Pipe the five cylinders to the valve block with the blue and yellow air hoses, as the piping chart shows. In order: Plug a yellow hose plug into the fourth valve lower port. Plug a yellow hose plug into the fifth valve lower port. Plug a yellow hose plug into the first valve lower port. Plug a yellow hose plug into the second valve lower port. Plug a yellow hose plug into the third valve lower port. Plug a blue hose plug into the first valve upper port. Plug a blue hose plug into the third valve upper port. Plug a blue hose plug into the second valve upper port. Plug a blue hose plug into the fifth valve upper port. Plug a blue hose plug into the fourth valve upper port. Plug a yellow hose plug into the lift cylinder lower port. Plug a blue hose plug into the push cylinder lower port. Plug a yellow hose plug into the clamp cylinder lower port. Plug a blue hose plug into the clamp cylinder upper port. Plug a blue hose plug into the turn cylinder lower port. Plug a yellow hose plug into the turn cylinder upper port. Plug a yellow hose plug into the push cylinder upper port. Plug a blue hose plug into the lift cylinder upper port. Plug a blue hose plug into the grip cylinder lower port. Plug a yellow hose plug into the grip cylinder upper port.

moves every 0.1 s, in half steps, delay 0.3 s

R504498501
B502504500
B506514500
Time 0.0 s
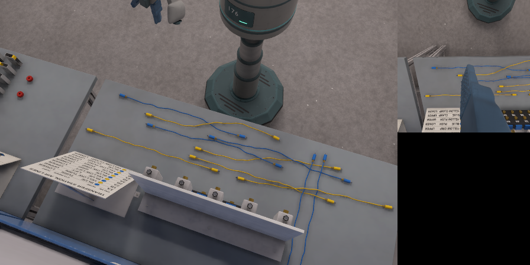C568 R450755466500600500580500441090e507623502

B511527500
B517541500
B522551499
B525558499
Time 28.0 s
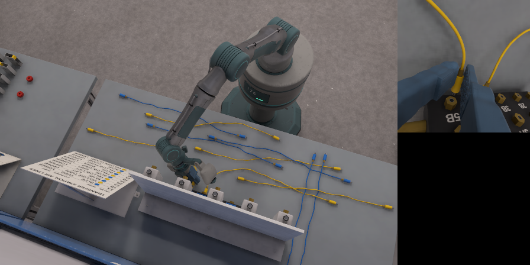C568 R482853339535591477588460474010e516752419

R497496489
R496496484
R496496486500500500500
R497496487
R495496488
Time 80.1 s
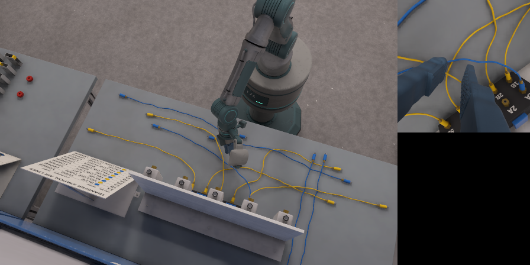C568 R518837361512591461533459415026e551721451

R467506551504538499500
R467506553506538500500
R469506554504538499500
R467508553504538499500
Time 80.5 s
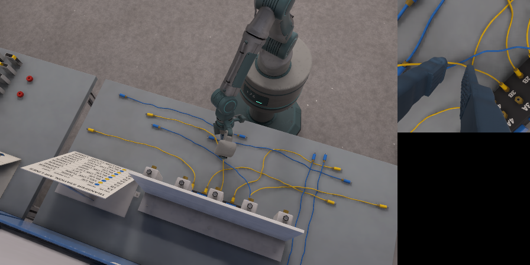C568 R511839371502592461509461408026e552719456

R469512554504538499500
R470516548504534499500
R476522541504528499500
R484532527502518501500
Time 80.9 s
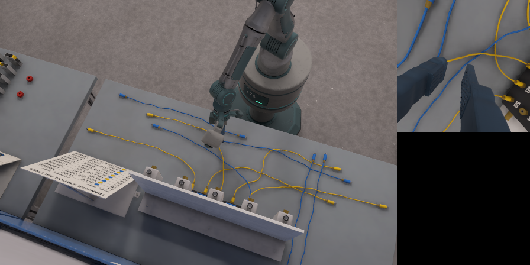C568 R505841381494593465483464408026e553718460

R492540514502510501500
R498528506
hold
R501498502499500502500
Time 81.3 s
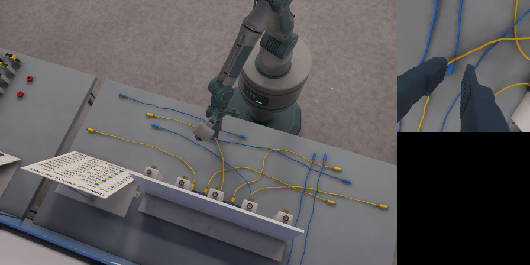C568 R501847387490594467470465411026e551719459

hold
R502498501
hold
R485500500500500500493
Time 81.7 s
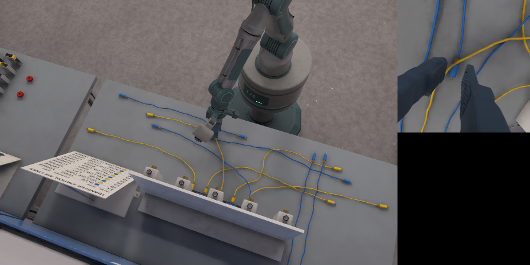C568 R501849387489594467470466411026e550719458

R454506502
R434514500500498500500
R432522500
R452528499
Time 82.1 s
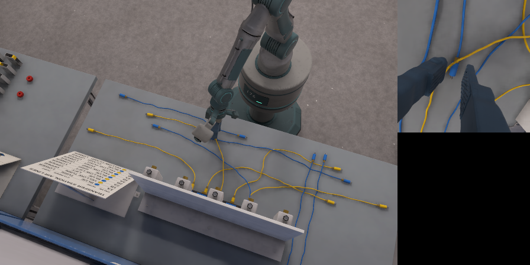C568 R497849387489594467470466411019e548720457

R477532500
R496530501
R503526503
R506518508
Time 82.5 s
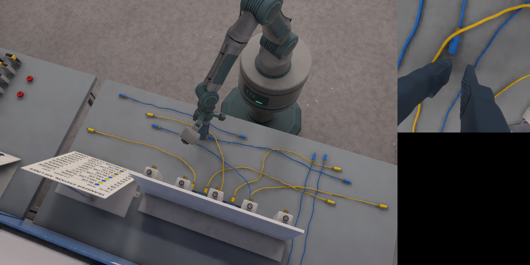C568 R487855387490594467471466411019e540724453

R510510515
R522504512
R538502504
R554502492
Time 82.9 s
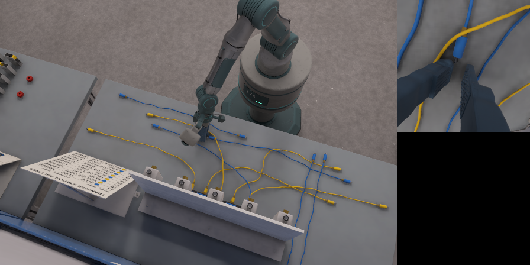C568 R487859388489594467471465411016e538725451

R560502479
R554506478
R544508485
R530510490
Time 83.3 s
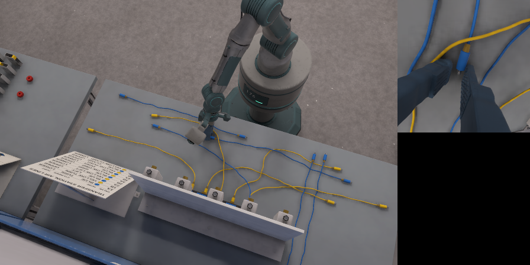C568 R495859388489594467471466411019e542723452

hold
R513510491499502498500
R511508491
hold
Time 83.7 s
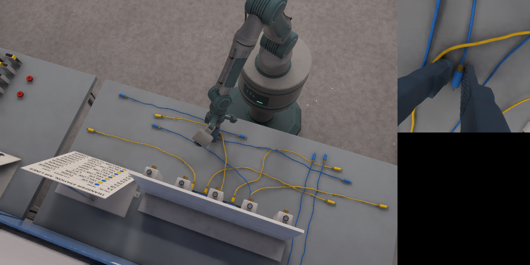C568 R499859387489594468472466410018e544723451

hold
R510508493496502499482
R508510492
R509510490
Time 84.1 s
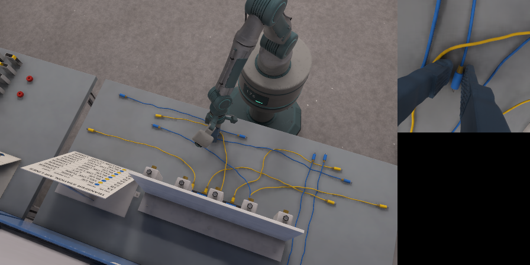C568 R500859386489594469472467410018e544723451

hold
R504500493
R503472490
R506438485
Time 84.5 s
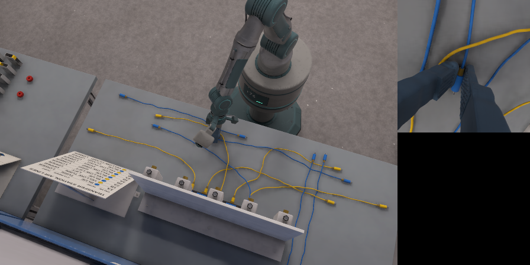C568 R501859386490594468471466410010e544723451

R512414478
R517418476
R512448480
R505478491
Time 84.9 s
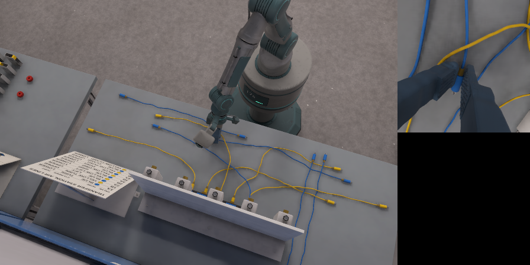C568 R502850383489594467471466411010e549720455

hold
hold
hold
hold
